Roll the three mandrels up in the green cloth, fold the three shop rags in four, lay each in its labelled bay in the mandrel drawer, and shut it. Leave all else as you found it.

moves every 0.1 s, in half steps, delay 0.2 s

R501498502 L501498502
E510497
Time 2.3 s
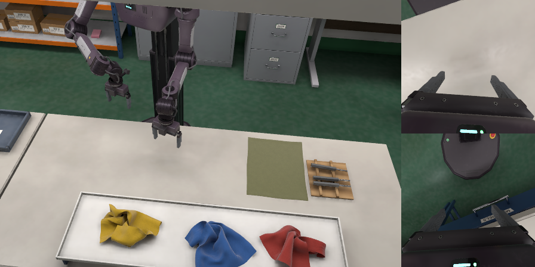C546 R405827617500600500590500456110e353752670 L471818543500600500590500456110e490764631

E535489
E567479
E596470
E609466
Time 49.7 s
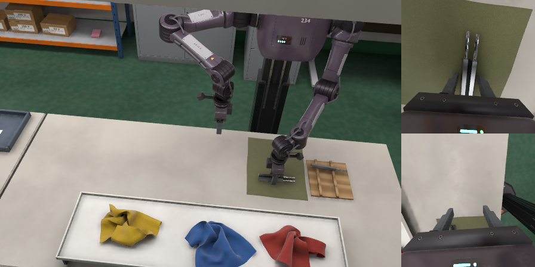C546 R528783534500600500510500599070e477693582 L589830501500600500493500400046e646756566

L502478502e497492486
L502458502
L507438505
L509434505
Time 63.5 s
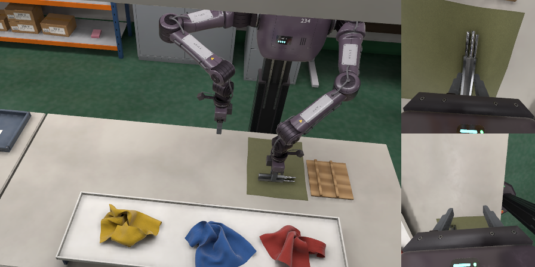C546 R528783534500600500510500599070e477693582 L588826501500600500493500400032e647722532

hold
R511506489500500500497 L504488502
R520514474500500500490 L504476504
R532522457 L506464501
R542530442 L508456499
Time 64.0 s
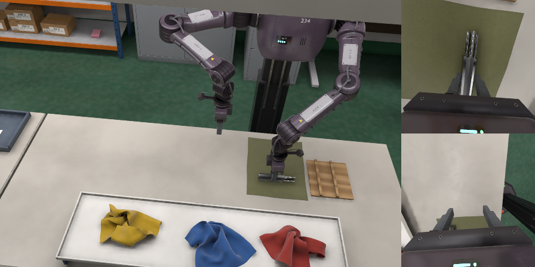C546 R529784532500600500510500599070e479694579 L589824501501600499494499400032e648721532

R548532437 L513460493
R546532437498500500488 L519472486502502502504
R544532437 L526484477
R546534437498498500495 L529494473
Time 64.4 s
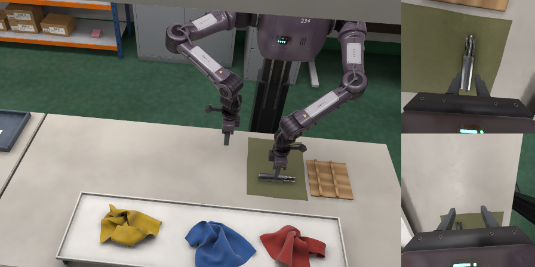C546 R539792518500600500510500600049e488698564 L591816499500600500493500400032e653718529

R546536437 L533500469
R546536437500500500494e571516443 L535500466500500500503
R544534439 L537500466
R544532441 L537502468498502500500
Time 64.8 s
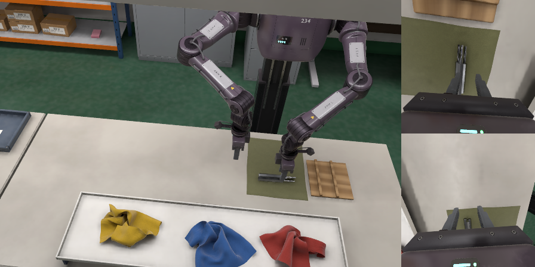C546 R549801503500600501509499600038e501703552 L598816492500600500493500400036e655716529

R549536451 L539502466
R554536458 L537502466
R559538462 L531506473500502500504
R559540462498500500503 L526512479
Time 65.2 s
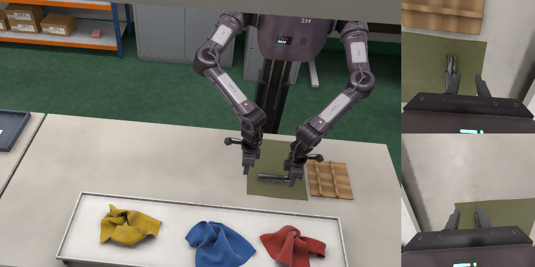C546 R558808492500600501509499600038e518708543 L605816484500600499492499400035e657715528

R551548471 L519524486
R538554478 L513534491
R519550492 L508532499500500500497
R504538500498500500503 L503524506
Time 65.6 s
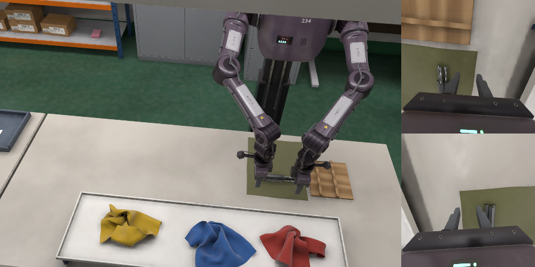C546 R571820484500600501509499600038e537715540 L610822479500600500491500400039e653718529

R496520504498500500495 L501510506
hold
hold
L500498504
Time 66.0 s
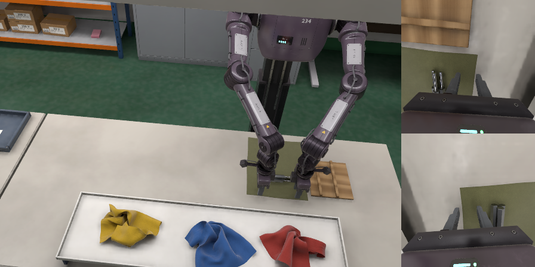C546 R571826483500600500509500600036e542718541 L610825479500600500491500400036e651720530

hold
hold
hold
hold
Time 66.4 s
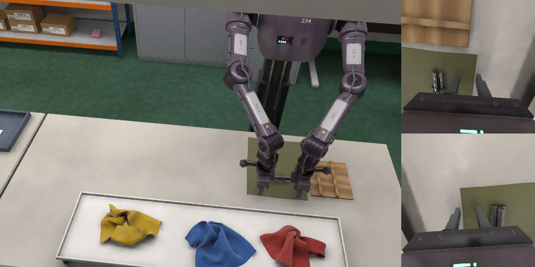C546 R571826483500600500509500600036e542718541 L610826479500600500491500400036e651720530

hold
R499498508 L501498508
R497496508
hold
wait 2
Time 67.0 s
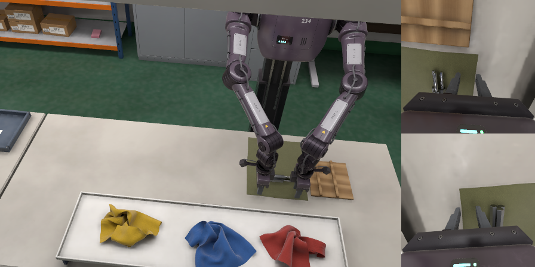C546 R571826484500600500509500600036e540718541 L610826480500600500491500400036e651720530

R500502504 L501500506
R500504504 L501504506
R501508506 L501508508
R501510506 L501510508
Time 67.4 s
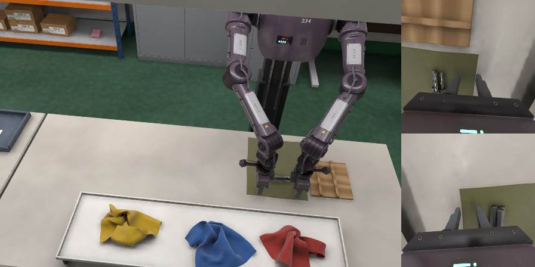C546 R571826484500600500509500600036e541718541 L610826480500600500491500400036e651720531

R503512506 L501510508
R503510506 L501510508
R503510508 L501510510
R501510508 L501510510
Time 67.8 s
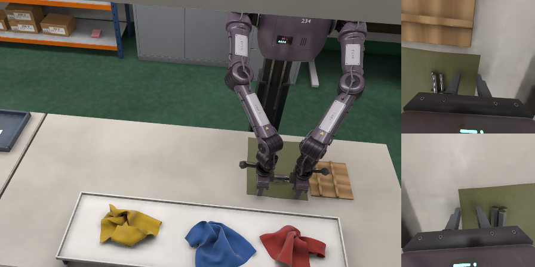C546 R572829484500600500509500600036e544720541 L610829481500600500491500400036e649722531

R501508508 L501508508
R501506508 L501506508
hold
hold
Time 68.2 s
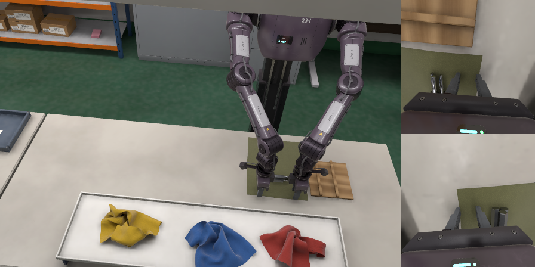C546 R572831484500600499509501600035e545721542 L610831481500600499491499400036e648722532

hold
R499506506500500500496 L503506506500500500496
hold
hold
hold
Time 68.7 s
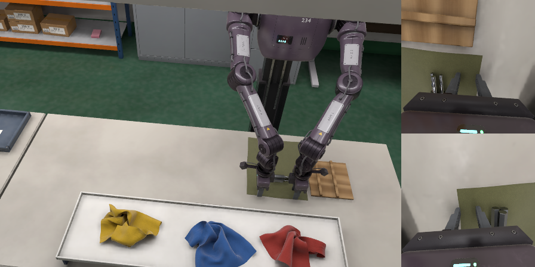C546 R572831484500600499509501600036e546721542 L610831481500600499491499400036e648722532

hold
hold
R499506506500500500496 L503504506500500500495
R499506508 L503504508
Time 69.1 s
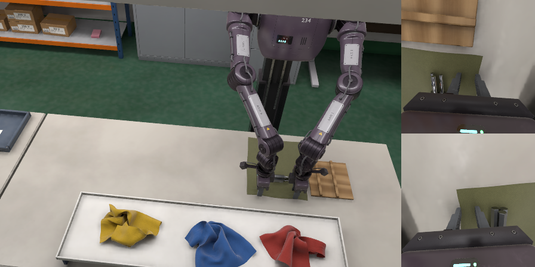C546 R572831484500600499509501600032e546721542 L610831481500600499491499400032e648723532

R499506508500500500495 L503504508500500500496
R499506510 L503504510
R499506512500500500495 L503504510500500500496
R499506512 L503504510
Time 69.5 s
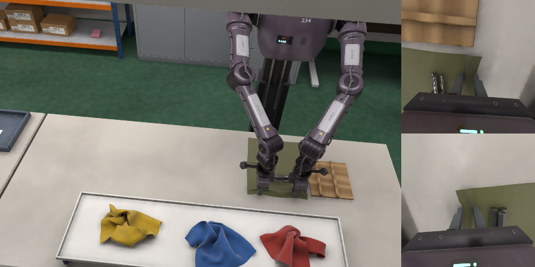C546 R572831485500600499509501600024e544721542 L610831482500600499491499400023e650722532

R497506510502500500496 L503504510500498500496
R497506512 L503504510
R497506512500500500496 L503504510502500500496
R497506512 L503504510
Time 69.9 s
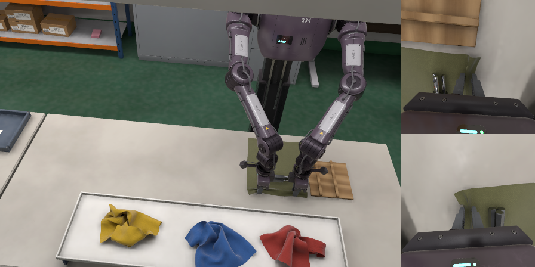C546 R572831486500600500509500600015e543721542 L610831483500600499491499400015e652723532

R499506512500500500496 L503504510500500498497
R499506512 L503504510
R499506512502500500497 L503504510500500500497
R499506512 L503504510
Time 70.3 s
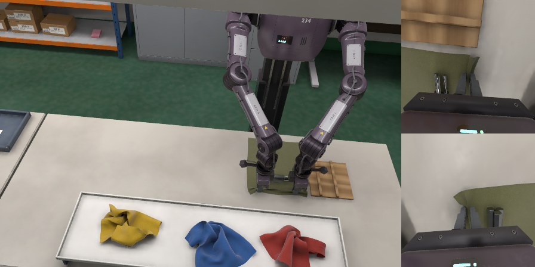C546 R572831487500600499509501600009e541721542 L610831484500600499491499400009e653723532

R499506512 L503504510
R499506512 L503504510502500500500
R499506512 L503504510
hold
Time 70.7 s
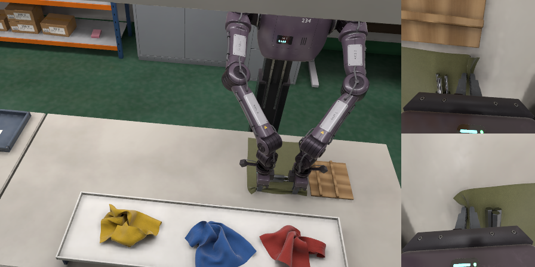C546 R572831488500600499509501600007e540721542 L610831485500600499491499400008e654723531

hold
hold
hold
R499504508496500502500 L503500508496500500500
R497498508490500503500 L505496510490500501500e528494495
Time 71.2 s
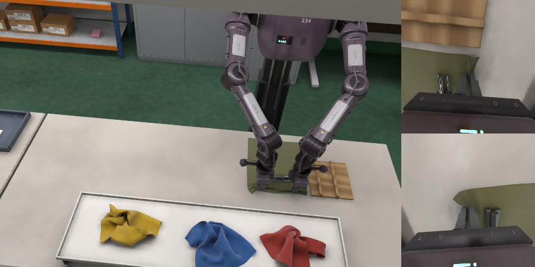C546 R572831488500600499509501600007e539721542 L610831485500600499491499400008e654723531

R497490508484500502500 L505490508484500502500e540490494
R497482508480500502500 L503482508480500502500
R497480508478500502500 L503480510478500502500
R499482508478500502500e462486506 L505480510478500502500
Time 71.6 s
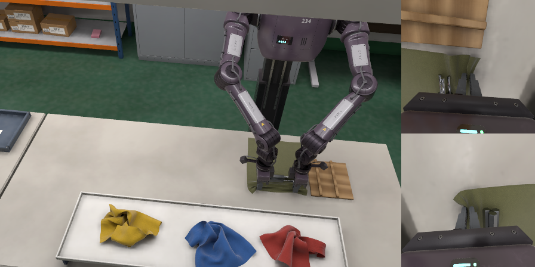C546 R572828489498599486509514599003e529720543 L611828486499599486491486401008e664721531

R499484508476500502500 L505484510476500502500
R499484508476500502500 L503486508476500500500
R499486510478500502500 L501488510476500500500
R499486510476500502500 L501488510476500502500
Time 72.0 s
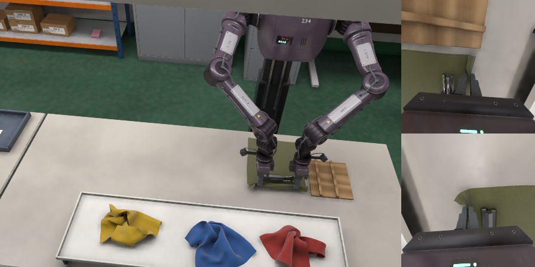C546 R572825491497596471509529595003e521717545 L611825488497596471491471405008e674720531

R499488510476500502500 L501488512476500502500
R499490510476500502500 L501488510476500502500
R501492510476500502500 L501492510476500502500
R501492510476500502500 L501494512476500502500
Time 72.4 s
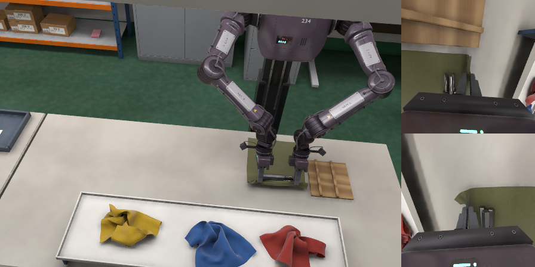C546 R572823492496589455508546589003e515717547 L611823490496589454492454412008e679719533

R499492512476500502500 L501492512476500502500
R499492512476500502500 L501492512476500502500e495492494
R499492512476500502500 L501492510476500502500
R501492512476500502500e515490488 L501492510476500502500
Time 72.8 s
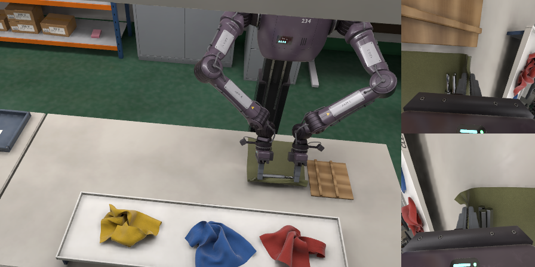C546 R572821495494579439507561579003e513717548 L611821492494579439493439421007e680719533

R501492510476500502500 L503492512476500502500
R501494512476500502500 L503496514476500500500
R499496514476500502500 L503496514476500500500
R499498514476500502500 L503498514478500502500
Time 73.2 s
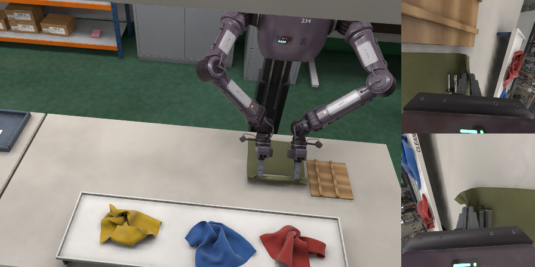C546 R573820497493567426506574567003e517715546 L612820494493566426494425434007e676717531

R501498512478500502500 L503498512478500502500
R503496512480500502500e526520499 L501498510480500502500e466514501
R503498512482500502500e500544518 L497500510484500502500e491536513
R503500512486500501500e489558529 L493502513488500501500e513558527
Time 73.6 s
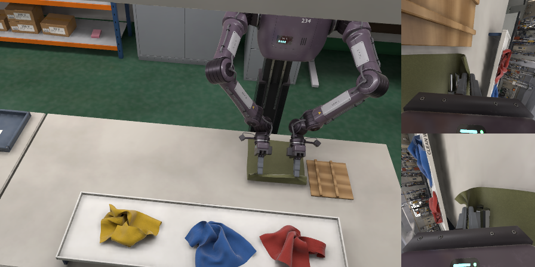C546 R573819499493554416505584554003e525716543 L612820496492553416495415447007e667717529

R497496510490500501500e489554531 L501496510490500501500e519562534
R497494506492500501500e494532521 L509494505492500501500e515538525
R498498502496500500500 L504496502496500500490
hold
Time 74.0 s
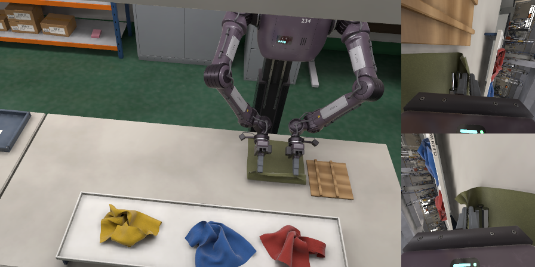C546 R573819501492547412504588547003e523726548 L612819498492547412496412453006e669727535

hold
hold
hold
L502498504
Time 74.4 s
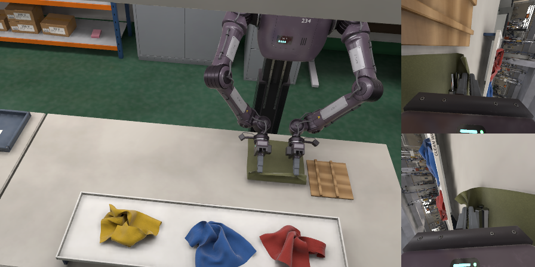C546 R573819501492547412504588547003e524726549 L612819498492547412496412453003e669727535

hold
hold
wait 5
R501498506 L500500504
R501498508 L501498506e505508506
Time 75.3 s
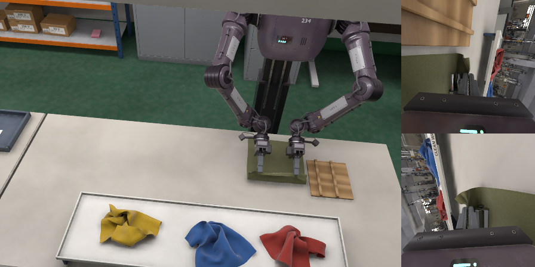C546 R573819501492547412504588547003e524726548 L612819498492547412496412453003e669727535

R499500510e497508506 L503498512e505510508
R499500514e497510506 L503498514e503508506
R499498514e499510506 L503498514e498506504
R499498514e497510506 L503498514e498506504
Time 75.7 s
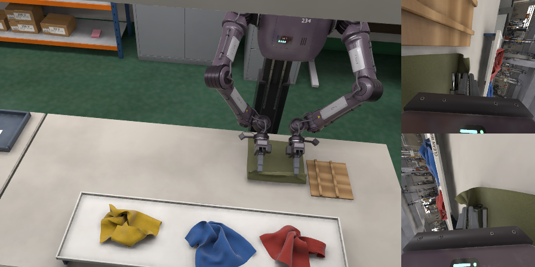C546 R573819503492547412504588547003e524727549 L612819500492547412496412453003e669729535

R499498514e497510508 L501498514e500508504
R499498514e497510506 L503498514e505508506
R500498516e495508507 L504498516
R500498516502500500500 L502498516502500500500
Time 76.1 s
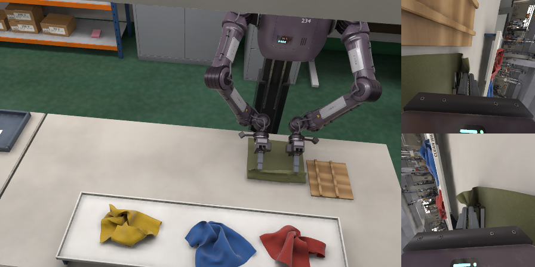C546 R573819505492547412504588547003e524729550 L613819502492547412496412453003e669730536

R499498514 L501498514
R499498514502502500500 L503498512502500500500e511506507
R500500516e495506507 L503500514e511508509
R502500516502500502500e493508509 L503500514502498500500
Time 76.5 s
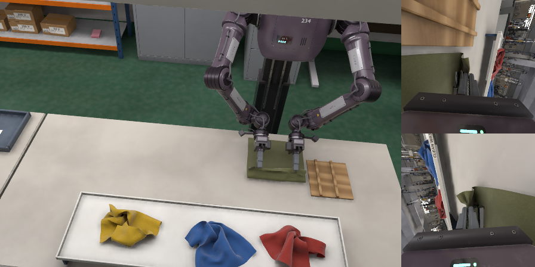C546 R573819508492549413505587548003e524729550 L613819505492548413495412452003e669730536

R499498512e491508509 L501500514
R499498510e491508509 L501498510
Re494506505
R498498502500502500500
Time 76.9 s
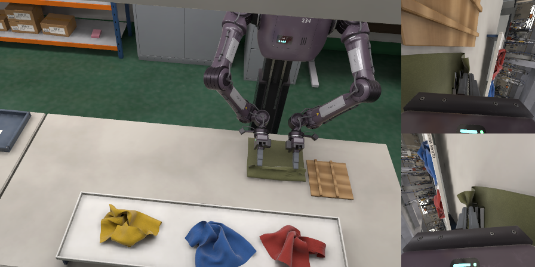C546 R574819510493550414504587550003e523731552 L613820507492549413496413451003e669731537

R500498502
hold
hold
hold
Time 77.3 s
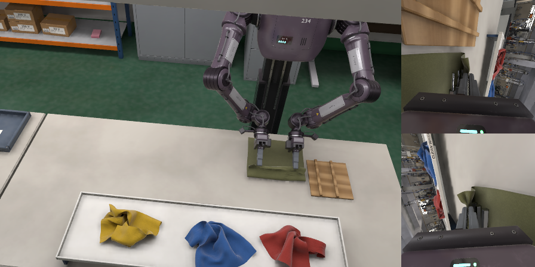C546 R574819510492550414504587550003e523731552 L613820507492549413496413451003e668731537

R499500506 L503500506e511508507
R499500508 L503500510e511512511
R501502512e497510510 L503502514e507512511
R502504516500500500500e499516512 L504504516e503514510
R500504520e499516510 L502504518e503516510
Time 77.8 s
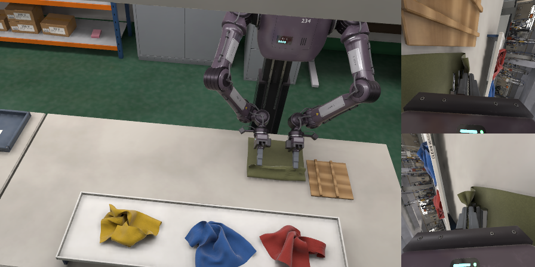C546 R574820512492550414504587550003e524732553 L613820508492549413496413451003e669733538

R498502518e501514510 L502504518e503516512
R500504516e501514512 L502504518e503514512
R500504518e501516514 L502504516500500500500e503512512
R500504518e501516512 L504504518e503514512
